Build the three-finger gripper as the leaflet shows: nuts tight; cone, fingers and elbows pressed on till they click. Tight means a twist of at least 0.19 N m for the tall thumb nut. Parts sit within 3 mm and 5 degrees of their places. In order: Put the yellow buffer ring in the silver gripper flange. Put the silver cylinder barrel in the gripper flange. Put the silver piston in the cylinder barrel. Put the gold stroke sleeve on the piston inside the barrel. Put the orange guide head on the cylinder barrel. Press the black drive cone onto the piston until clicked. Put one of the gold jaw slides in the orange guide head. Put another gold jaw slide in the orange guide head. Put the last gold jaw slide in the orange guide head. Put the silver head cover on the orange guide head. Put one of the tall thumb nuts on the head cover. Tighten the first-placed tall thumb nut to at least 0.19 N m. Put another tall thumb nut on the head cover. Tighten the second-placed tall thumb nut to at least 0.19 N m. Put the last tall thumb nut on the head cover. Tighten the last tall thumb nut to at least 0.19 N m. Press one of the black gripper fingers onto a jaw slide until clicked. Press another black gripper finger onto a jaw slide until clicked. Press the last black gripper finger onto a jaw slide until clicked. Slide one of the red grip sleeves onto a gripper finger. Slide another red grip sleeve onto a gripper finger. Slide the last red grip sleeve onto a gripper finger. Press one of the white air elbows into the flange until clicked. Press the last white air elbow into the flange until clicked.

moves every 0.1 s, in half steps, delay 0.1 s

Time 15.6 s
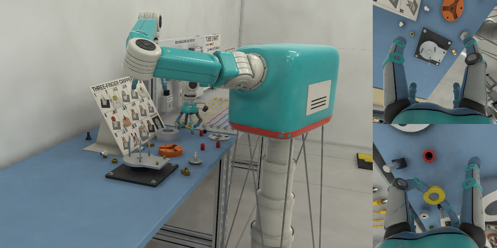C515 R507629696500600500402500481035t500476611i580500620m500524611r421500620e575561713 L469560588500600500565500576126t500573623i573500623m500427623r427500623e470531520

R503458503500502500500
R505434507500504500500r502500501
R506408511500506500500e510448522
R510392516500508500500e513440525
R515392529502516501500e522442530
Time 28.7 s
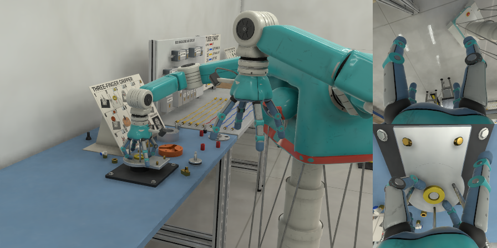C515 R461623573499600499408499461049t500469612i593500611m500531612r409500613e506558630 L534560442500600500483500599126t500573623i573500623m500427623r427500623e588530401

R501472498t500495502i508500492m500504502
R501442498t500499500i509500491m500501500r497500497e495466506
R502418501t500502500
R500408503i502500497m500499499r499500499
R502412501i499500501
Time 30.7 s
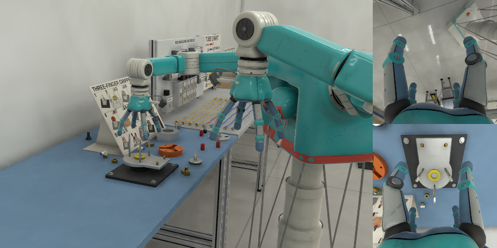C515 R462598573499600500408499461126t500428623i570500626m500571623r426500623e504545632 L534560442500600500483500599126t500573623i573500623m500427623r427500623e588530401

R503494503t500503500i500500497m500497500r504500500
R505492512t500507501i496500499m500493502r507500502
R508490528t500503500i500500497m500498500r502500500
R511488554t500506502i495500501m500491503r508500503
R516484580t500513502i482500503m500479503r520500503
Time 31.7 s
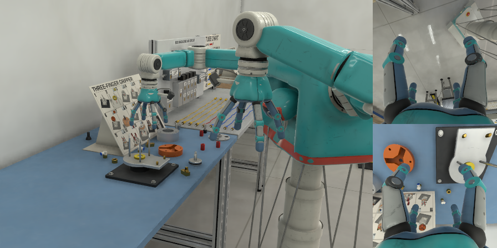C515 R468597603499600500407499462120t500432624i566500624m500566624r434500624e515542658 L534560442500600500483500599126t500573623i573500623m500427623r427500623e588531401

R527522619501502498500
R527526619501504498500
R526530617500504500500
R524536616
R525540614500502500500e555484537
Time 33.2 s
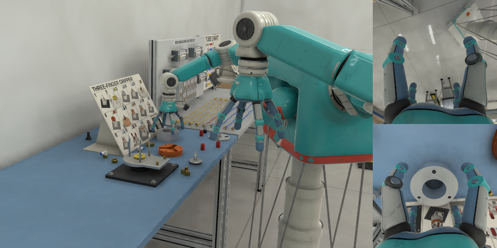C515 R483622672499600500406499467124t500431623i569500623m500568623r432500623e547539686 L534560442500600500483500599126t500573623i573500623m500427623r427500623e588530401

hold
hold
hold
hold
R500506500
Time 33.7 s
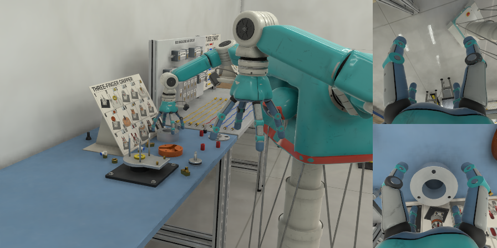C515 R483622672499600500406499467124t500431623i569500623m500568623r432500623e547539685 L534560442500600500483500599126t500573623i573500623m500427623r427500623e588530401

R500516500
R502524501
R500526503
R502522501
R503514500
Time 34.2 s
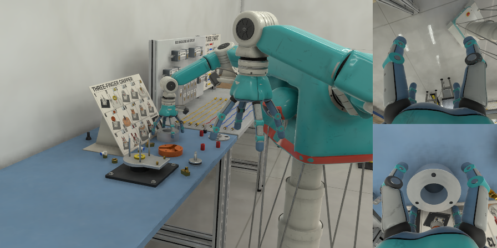C515 R482628672499600500406499467124t500431623i569500623m500568623r432500623e546542685 L534560442500600500483500599126t500573623i573500623m500427623r427500623e588530401

R502504501
hold
hold
hold
Rt500506500i495500500m500496500r504500500
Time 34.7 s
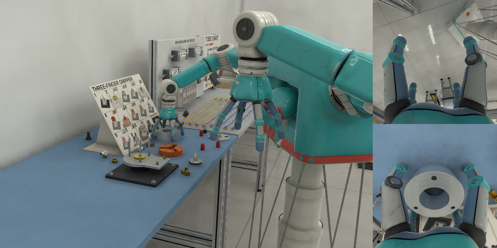C515 R482630673499600500406499467124t500431623i569500623m500568623r432500623e546543685 L534560442500600500483500599126t500573623i573500623m500427623r427500623e588530401

hold
Ri495500500m500496500r504500500
Rt500503500i495500500m500496500r504500500
Ri495500500m500496500r504500500
Rt500502500i495500500m500496500r504500500
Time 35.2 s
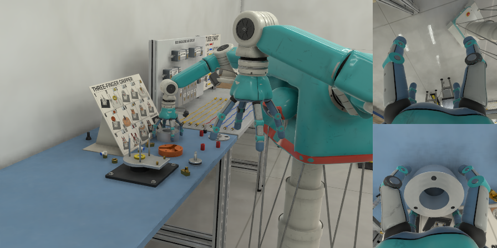C515 R482630672499600500406499467111t500438623i561500623m500562624r438500624e546543685 L534560442500600500483500599126t500573623i573500623m500427623r427500623e588530401

Rt500502500i495500500m500496500r504500500
Rt500503500i495500500m500496500r504500500
Rt500503500i495500500m500496500r504500500
Rt500503500i495500500m500496500r504500500
Rt500503500i495500500m500496500r504500500
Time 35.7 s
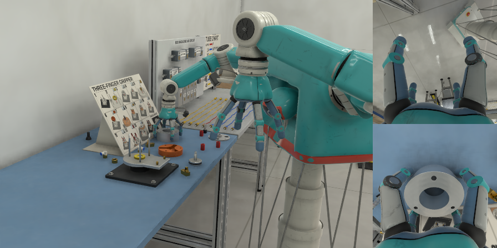C515 R482630672499600500406499467103t500441623i555500623m500557623r443500624e546543685 L534560442500600500483500599126t500573623i573500623m500427623r427500623e588530401

Rt500504500i500500501m500496500r499500500
Rt500504500m500501500
Rt500504500i491500500m500493500r508500500
Rt500515500i474500498m500475499r525500499
Rt500526497i460500491m500460492r540500493
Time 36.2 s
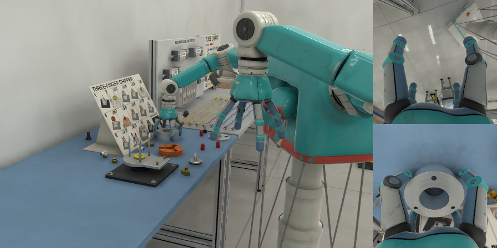C515 R482630673499600500406499467097t500444623i554500624m500555623r443500623e546543685 L534560442500600500483500599126t500573623i573500623m500427623r427500623e588530401

R500494500t500530496i457500489m500457490r543500491
R500488500
R500478500
R500466500
R500462500
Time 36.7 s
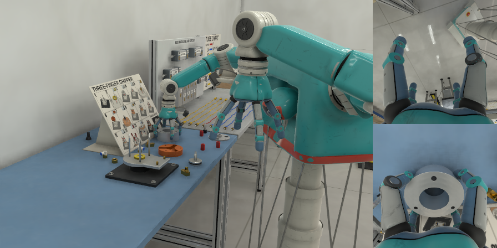C515 R482629673499600500406500467094t500446623i552500623m500553623r446500623e546542685 L534560442500600500483500599126t500573623i573500623m500427623r427500623e588530401

R501460498
R501468498
R502480501
hold
hold
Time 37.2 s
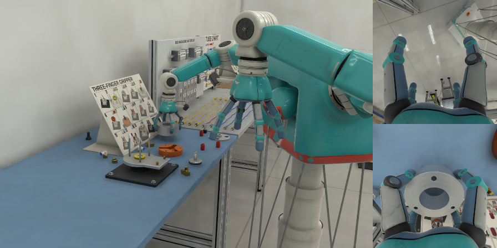C515 R482622672499600500406499467094t500446623i552500623m500553623r446500623e547539686 L534560442500600500483500599126t500573623i573500623m500427623r427500623e588530401

hold
R499484489500496500500
R497472476500492500500
R491456455500486500500
R487444436500480500500
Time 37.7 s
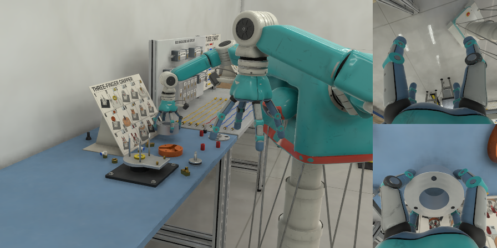C515 R482620670499600500407499464094t500446623i552500623m500553623r446500623e547538685 L534560442500600500483500599126t500573623i573500623m500427623r427500623e588530401

R482434413502472501500
R481432399502466501500e463492479
R479434390500464500500e451498471
R479438387500464500500e445506466
R480444385500464500500e440508459
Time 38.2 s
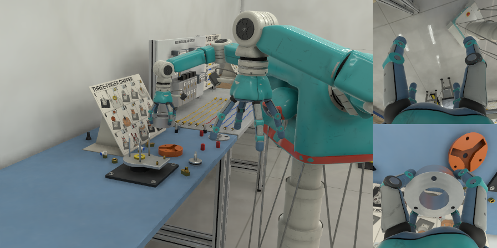C515 R476604644500600500421500438094t500446623i552500623m500553623r446500623e536537679 L534560442500600500483500598126t500573623i573500623m500427623r427500623e588530401

R479450384500462500500e435508449
R478456381500460500500e432506441
R477458380499462502500 Le499496502
R477464380499462502500
R477468380499460502500
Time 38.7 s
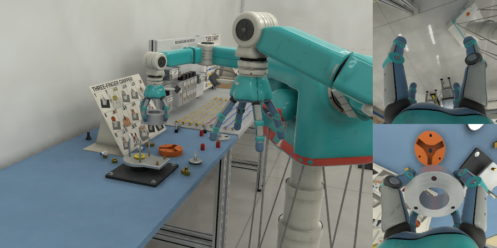C515 R470594612499600500448500415094t500446623i552500623m500553623r446500623e518538662 L534559442500600500483500598126t500573623i573500623m500427623r427500623e588530401

R480480380500460500500
R478482378500460500500
R482492389500464500500
R485500408499470502500
R490502436499480502500
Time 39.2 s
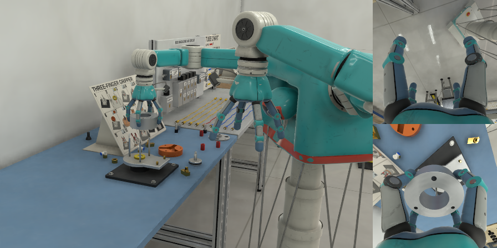C515 R464591583500600500478500402094t500446623i552500623m500553623r445500623e507541641 L534560442500600500483500599126t500573623i573500623m500427623r427500623e588530401

R494500461499488502500
R499496483
hold
R502492501500500500500
hold
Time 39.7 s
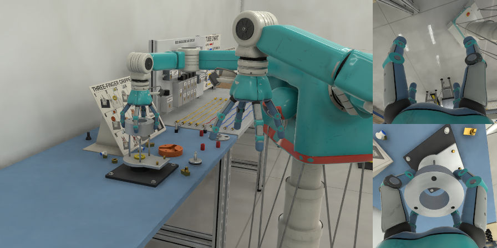C515 R462593573499600500488500401094t500446623i552500623m500553623r445500623e504542632 L534560442500600500483500598126t500573623i573500623m500427623r427500623e588530401

hold
hold
hold
R504492501
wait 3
R502500501i458501489r542501491
R502508501i458501489r542501491
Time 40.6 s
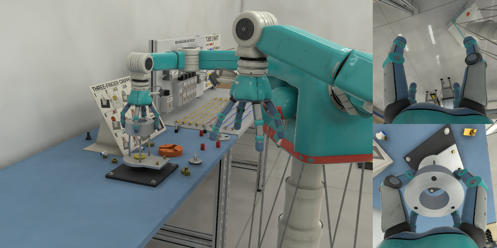C515 R462593573500600500489500401094t500446623i552500623m500553623r445500623e504542633 L534560442500600500483500599126t500573623i573500623m500427623r427500623e588530401

R503510500i458501489r542501491
R501504498i458501489r542501491
R503504500i458501489r542501491
R503506500i458501489r542501491
Ri458501489r542501491
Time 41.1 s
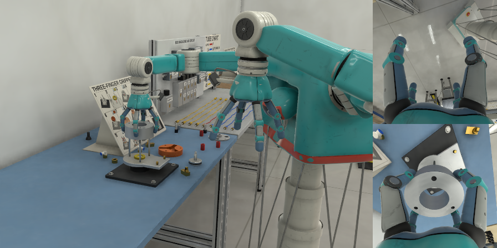C515 R462597574500600500489500401094t500446623i552500623m500553623r445500623e504544632 L534560442500600500483500599126t500573623i573500623m500427623r427500623e588530401

R503496500i458501489r542501491
R503492500i458501489r542501491
Ri458502489r542502491
R502492501i458502489r542502491
R503500500i458502489r542502491
R503510500i458502489r542502491
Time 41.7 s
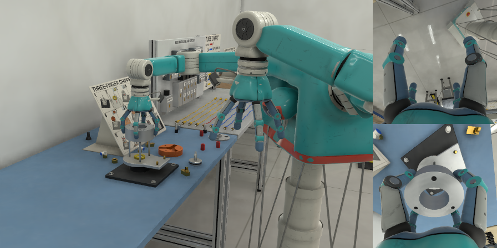C515 R462598574500600500489500401094t500446623i552500623m500553623r445500623e504545632 L534560442500600500483500599126t500573623i573500623m500427623r427500623e588530401

R503522500i458502489r542502491
R503528500i458502489r542502491
R503534500i458502489r542502491
R503534500i458502489r542502491
R503534500i458502489r542502491
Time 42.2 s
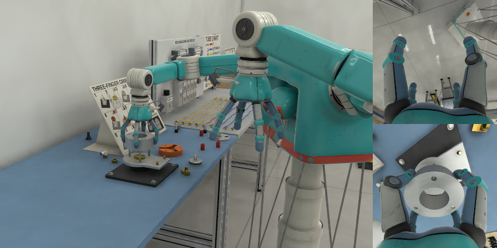C515 R462607573500600500489500401094t500446623i552500623m500553623r445500623e505549632 L534560442500600500483500599126t500573623i573500623m500427623r427500623e588530401

R503534500i458502489r542502491
R503526500i458502489r542502491
R503514500i458502489r542502491
R501508498i458502489r542502491
R501504498i458502489r542502491
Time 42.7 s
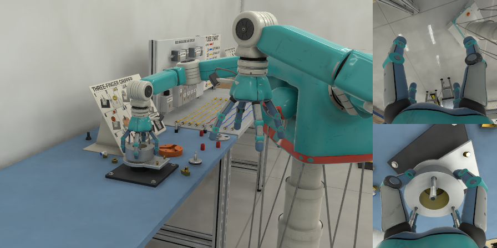C515 R462616573500600500489500401094t500446623i552500623m500553623r445500623e505554631 L534560442500600500483500599126t500573623i573500623m500427623r427500623e588530401

R503498500i458502489r542502491
Ri458502489r542502491
Ri458502490m500458490r542502492
Ri458502490r542502492
R503498500t500521499i467502495m500468495r533502496
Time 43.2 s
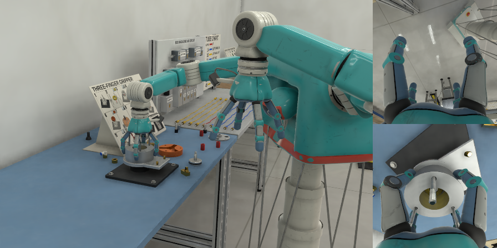C515 R462617573499600500489500401094t500446623i552500623m500553623r445500623e505555631 L534560442500600500483500599126t500573623i573500623m500427623r427500623e588530401

Rt500507500i488501500m500489500r511501500
Rt500499500i501500500m500501500r499500500
Rt500498500i502500500m500502500r498500500
Rt500497500i503500500m500503500r497500500
R502498501t500496500i504500500m500504500r497500500
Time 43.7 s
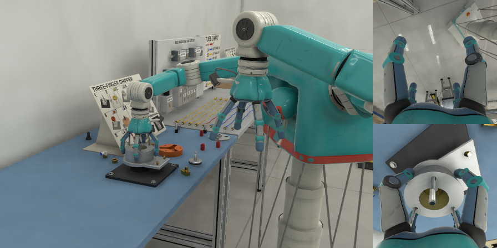C515 R462617573499600500489500401099t500443623i554500623m500555623r442500623e505555631 L534560442500600500483500599126t500573623i573500623m500427623r427500623e588530401

Rt500489500i512500500m500511500r488500500
Rt500491500i510500500m500509500r491500500
Rt500495500r496500500
hold
hold
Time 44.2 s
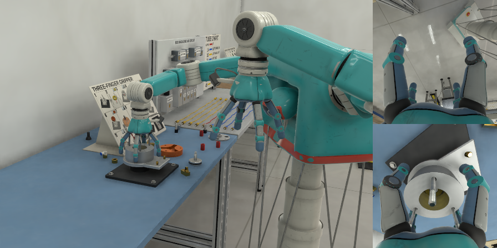C515 R462617573499600500489500401119t500433623i565500623m500565623r433500623e505555631 L534560442500600500483500599126t500573623i573500623m500427623r427500623e588530401

Ri501500500m500501500
R503494500
R503484500
R500470500
R500448500
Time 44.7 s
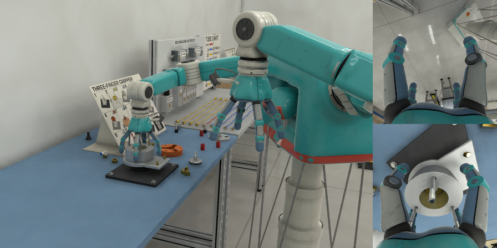C515 R462616573499600500489500401120t500433623i566500623m500566623r434500623e505555631 L534560442500600500483500599126t500573623i573500623m500427623r427500623e588530401

R502430501
R502420501e495456506
R502422501
R503442500
R502462501
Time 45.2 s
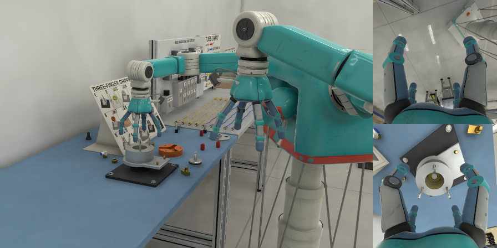C515 R462598573499600500489500401120t500433623i566500623m500566623r434500623e504546632 L534560442500600500483500599126t500573623i573500623m500427623r427500623e588530401

hold
R502492501
hold
hold
hold
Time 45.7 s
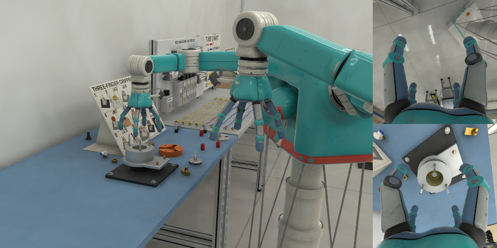C515 R462595573499600500489500401120t500433623i566500623m500566623r434500623e504543632 L534560442500600500483500599126t500573623i573500623m500427623r427500623e588530401

hold
R500496500
hold
hold
R501498498
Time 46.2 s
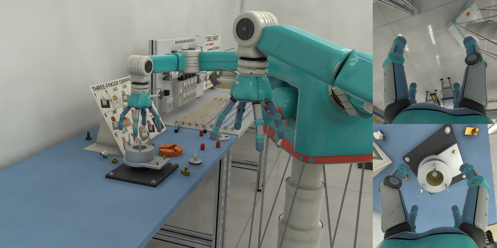C515 R462595574500600500489500401120t500433623i566500623m500566623r434500623e504543632 L534560442500600500483500599126t500573623i573500623m500427623r427500623e588530401

hold
hold
R513494506t500509500i492500500m500492500r508500500
R526494512t500513500i488500500m500488500r512500500
R546496524i489500500m500489500r511500500
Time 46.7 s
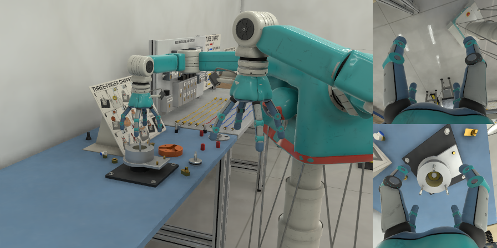C515 R463595574499600500489500401111t500438623i562500623m500562623r438500623e504544633 L534560442500600500483500599126t500573623i573500623m500427623r427500623e588530401

R565498532t500506500i489500500m500489500r511500500
R585506539t500504500i489500500m500489500r512500500
R598518545t500504500i489500500m500489500r512500500e534504577
R601532548t500506500i488500500m500488500r512500500e536508571
R598544545t500508500i488500500m500488500r512500500e537514564
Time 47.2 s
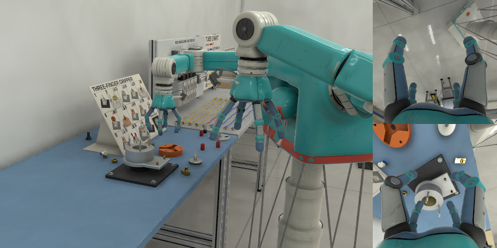C515 R484598584499600500489500401083t500449623i545500623m500545623r456500623e510544649 L534560442500600500483500598126t500573623i573500623m500427623r427500623e588530401

R595554543t500509500i488500500m500488500r512500500
R589556540t500508500i488500500m500488500r512500500
R576554534t500512500i487500500m500487500r512500500
R562548527t500512500i494500500m500494500r506500500
R541536520500500500500t500512500i495500500m500495500r505500500
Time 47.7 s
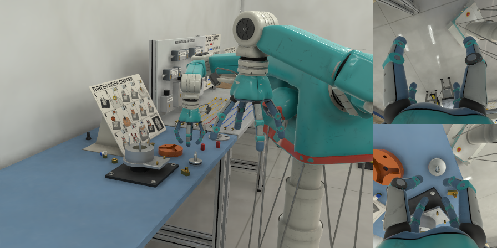C515 R508615595499600500489500401048t500466623i527500624m500527624r474500624e521551665 L534560442500600500483500599126t500573623i573500623m500427623r427500623e588530401

R525520511t500503499i495500498m500495498r505500498
R512508505t500509496i482500493m500482493r517500493
Rt500504500i499500500m500499500r501500500
Rt500509498i491500497m500491497r509500497
R500496500t500498502i508500503m500508503r492500503
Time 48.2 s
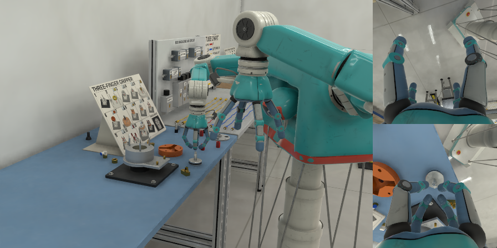C515 R511618596499600500489500401028t500477622i518500621m500518621r482500621e523553666 L534560442500600500483500599126t500573623i573500623m500427623r427500623e588530401

Rt500499501i506500502m500506502
hold
R500502500
R500512500
R501522498
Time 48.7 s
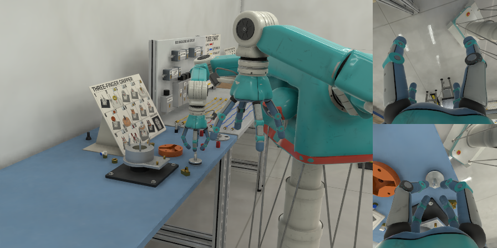C515 R511619596499600500489500401034t500476623i523500623m500523623r476500623e523553666 L534560442500600500483500599126t500573623i573500623m500427623r427500623e588530401

R501530498
R501530498
R501522498
R500510500
hold
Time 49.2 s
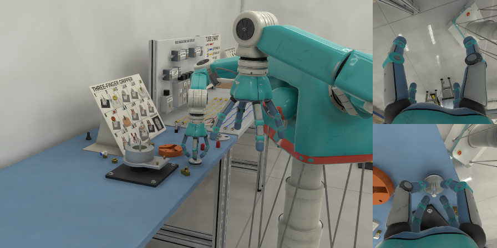C515 R511627596500600500489500401035t500476623i523500623m500523623r476500623e523557665 L534560442500600500483500599126t500573623i573500623m500427623r427500623e588530401

hold
hold
Rt500504500i495500500m500495500r505500500
hold
Rt500504500i495500500m500495500r505500500
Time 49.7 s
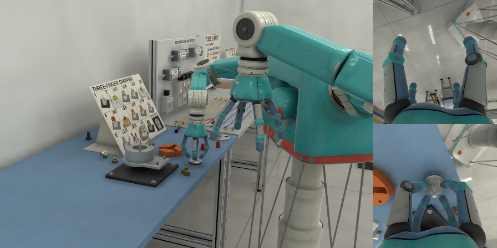C515 R511627596499600500489500401031t500478623i522500623m500522623r478500623e523558665 L534560442500600500483500599126t500573623i573500623m500427623r427500623e588530401

Rt500504500i495500500m500495500r505500500
Rt500504500i495500500m500495500r505500500
Rt500504500i495500500m500495500r505500500
Rt500504500i495500500m500495500r505500500
Rt500504500i495500500m500495500r505500500
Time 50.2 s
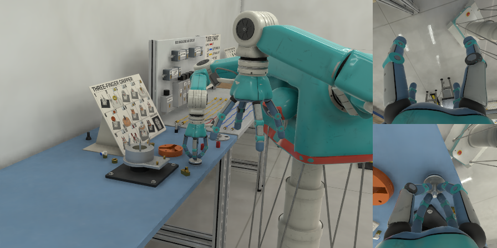C515 R511627596499600500489500401016t500484623i514500623m500514623r486500623e523558665 L534560442500600500483500599126t500573623i573500623m500427623r427500623e588530401

Rt500504500i495500500m500495500r505500500
Ri499500500m500494500r506500500
R502494501t500499500m500494500r506500500
R502488501t500501500i497500499m500498499r502500499
R500480500t500508496i487500493m500490493r510500493
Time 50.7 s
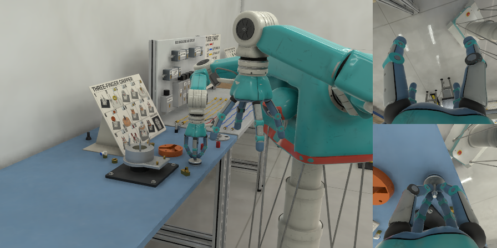C515 R511626596499600500489500401010t500486624i513500624m500509624r491500624e523557665 L534560442500600500483500599126t500573623i573500623m500427623r427500623e588530401

R500472500t500515492i478500487m500482488r518500488
R503468500t500516491i477500485m500481487r520500487
R503468500t500516491i476500485r520500487
R502476501t500517490i475499483m500479486r521499486
R500486500i475499483
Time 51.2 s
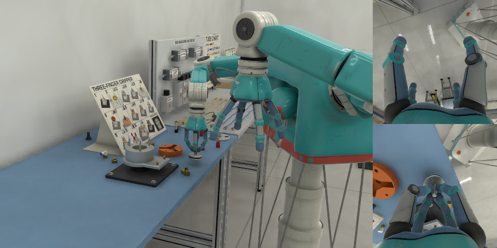C515 R511620596499600500489500401006t500488623i511500623m500507622r492500622e523554666 L534560442500600500483500599126t500573623i573500623m500427623r427500623e588530401

Ri475499483m501480486r521499486
Ri475499483m501480486r521499486
hold
R496492499
R488482495
R472466486503500500500t500517489i475499483m501480486r521499486
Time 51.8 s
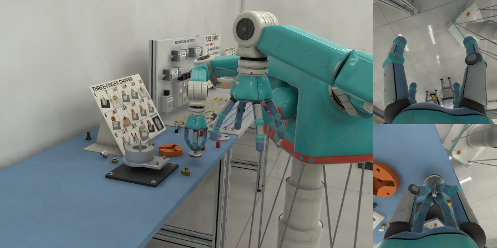C515 R510619596499600500489500401006t500488623i511500623m500507622r492500622e522553665 L534560442500600500483500599126t500573623i573500623m500427623r427500623e588530401

R453448478i475499483m501480486r521498486
R435430468501500498500i475498483m501480486r521498486
R422418465503500497500i475498483m501480486r521498486
R415412461504500498500i475498483m502480486r521498486
R413412457504500498500i474498483m502480486r521498486
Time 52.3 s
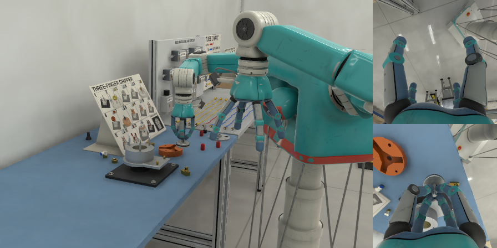C515 R497605589501600502489502401006t500488623i511500623m500507622r492500622e515547658 L534560442500600500483500599126t500573623i573500623m500427623r427500623e588530401

R407426454503500497500i474498483m502480486r521498486
R399448452503498497500i475498483m502480486r521498486
R399472452504500498500i475498483m502480487r521498486e465482406
R409494456504500498500i475498483m502480487r520498486e472492407
R434520467i475498482m502480486r520497486e484506430
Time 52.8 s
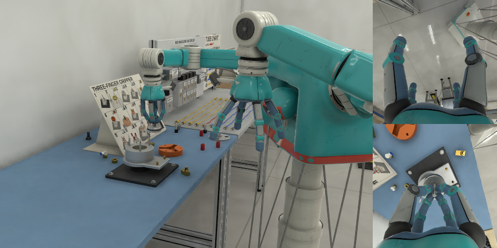C515 R471589577504600505489505401006t500488623i511500623m500507622r492500622e505540637 L534560442500600500483500599126t500573623i573500623m500427623r427500623e588530401

R465550483i474497482m502480486r520497486
R485560495i475497482m502480486r520497486
R497548500500500500500t501517490i475497483m502480487r520497487
R500524500t501517490i475497483m503480487r520497487
Ri475497483m503481487r520497487
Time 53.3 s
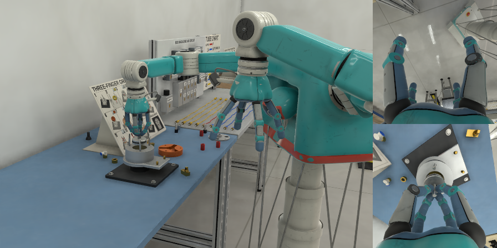C515 R461600572505600506489507401006t500488623i511500623m500507622r492500622e503545626 L534560442500600500483500599126t500573623i573500623m500427623r427500623e588530401

R503498500t501517489i475497482m503481486r520497486
Rt501517489i475497482m503481486r520497486
R502496501t501517489i475497482m503481487r520497486
R502498501i475497483m503481488r520497487
R502504501i475497483m503481488r520497487
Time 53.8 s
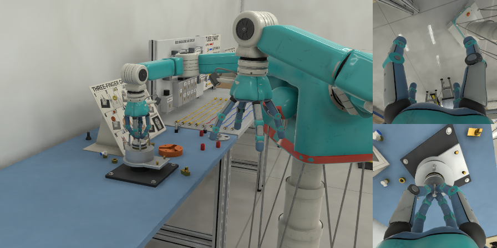C515 R461601572505600506489507401006t500488623i511500623m500507622r492500622e503546626 L534560442500600500483500599126t500573623i573500623m500427623r427500623e588530401

R502506501i475497483m503481488r520497487
R503506500t501517489i475497482m503481487r520497486
R503506500498500499500t501517489i475497482m503481487r520496487
R503508500t501517489i475497482m503481487r520496487
Rt501517489i475497482m503482488r519496487
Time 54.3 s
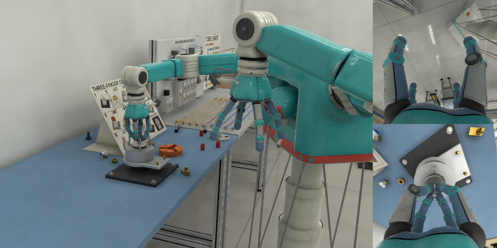C515 R461604573505600506489506401006t500488622i511500623m500507622r492500622e503548626 L534560442500600500483500599126t500573623i573500623m500427623r427500623e588530401

R500502500t501517489i475496482m503482488r519496487
Rt501517489i475496482m503482488r519496487
Rt501517489i475496482m503482488r519496487
Rt501517489i475496482m503482488r519496487
R500500500t501518489i474496482m503482488r519496487
